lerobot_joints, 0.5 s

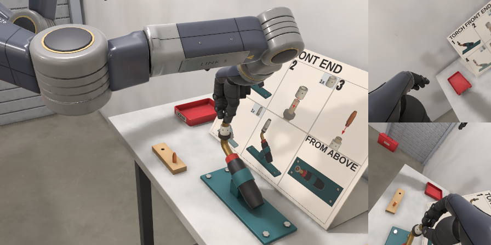R joints 44 83 -78 36 118 -91 -89, 589 -334 172, 2 8 -100, 17 98 8, 3, tips 16 38 124, 25 55 125, 6 57 125, -10 43 56, -22 42 50. L joints -44 74 23 89 -45 -115 -6, 519 31 360, 0 0 -100, -100 0 0, 96, tips 15 12 123, 21 -106 124, 4 -106 125, -13 -107 122, -28 -104 102. Torso joints 656. Base. Camera 206 -890 524, 40 78 -48, 89 -45 0
{"right_j1.pos": 44.4, "right_j2.pos": 83.4, "right_j3.pos": -77.9, "right_j4.pos": 35.7, "right_j5.pos": 118.0, "right_j6.pos": -90.8, "right_j7.pos": -89.0, "right_grip.pos": 3, "right_thumb_x.pos": 15.9, "right_thumb_y.pos": 38.3, "right_thumb_z.pos": 124.2, "right_index_x.pos": 24.6, "right_index_y.pos": 54.8, "right_index_z.pos": 125.1, "right_middle_x.pos": 6.1, "right_middle_y.pos": 57.1, "right_middle_z.pos": 125.2, "right_ring_x.pos": -10.4, "right_ring_y.pos": 43.0, "right_ring_z.pos": 55.8, "right_little_x.pos": -21.8, "right_little_y.pos": 41.7, "right_little_z.pos": 50.4, "left_j1.pos": -43.9, "left_j2.pos": 74.2, "left_j3.pos": 22.5, "left_j4.pos": 89.0, "left_j5.pos": -44.7, "left_j6.pos": -115.5, "left_j7.pos": -5.8, "left_grip.pos": 100, "left_thumb_x.pos": 15.0, "left_thumb_y.pos": 12.0, "left_thumb_z.pos": 123.1, "left_index_x.pos": 21.1, "left_index_y.pos": -105.7, "left_index_z.pos": 124.2, "left_middle_x.pos": 4.0, "left_middle_y.pos": -106.2, "left_middle_z.pos": 125.3, "left_ring_x.pos": -12.5, "left_ring_y.pos": -106.9, "left_ring_z.pos": 121.5, "left_little_x.pos": -28.1, "left_little_y.pos": -104.4, "left_little_z.pos": 102.2, "t1.pos": 655.9, "forward.pos": 0.0, "left.pos": 0.0, "turn_left.pos": 0.0}

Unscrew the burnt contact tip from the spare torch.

{"right_j1.pos": 44.2, "right_j2.pos": 83.5, "right_j3.pos": -77.9, "right_j4.pos": 35.6, "right_j5.pos": 118.2, "right_j6.pos": -90.8, "right_j7.pos": -88.8, "right_grip.pos": 24, "right_thumb_x.pos": 15.0, "right_thumb_y.pos": 28.5, "right_thumb_z.pos": 124.3, "right_index_x.pos": 23.6, "right_index_y.pos": 65.4, "right_index_z.pos": 125.0, "right_middle_x.pos": 6.2, "right_middle_y.pos": 65.2, "right_middle_z.pos": 125.3, "right_ring_x.pos": -10.4, "right_ring_y.pos": 40.5, "right_ring_z.pos": 63.5, "right_little_x.pos": -20.9, "right_little_y.pos": 39.4, "right_little_z.pos": 57.0, "left_j1.pos": -43.9, "left_j2.pos": 74.2, "left_j3.pos": 22.4, "left_j4.pos": 89.1, "left_j5.pos": -44.7, "left_j6.pos": -115.6, "left_j7.pos": -5.8, "left_grip.pos": 100, "left_thumb_x.pos": 15.0, "left_thumb_y.pos": 12.0, "left_thumb_z.pos": 123.1, "left_index_x.pos": 21.1, "left_index_y.pos": -105.7, "left_index_z.pos": 124.2, "left_middle_x.pos": 4.0, "left_middle_y.pos": -106.2, "left_middle_z.pos": 125.3, "left_ring_x.pos": -12.5, "left_ring_y.pos": -106.9, "left_ring_z.pos": 121.5, "left_little_x.pos": -28.1, "left_little_y.pos": -104.4, "left_little_z.pos": 102.2, "t1.pos": 655.9, "forward.pos": 0.0, "left.pos": 0.0, "turn_left.pos": 0.0}
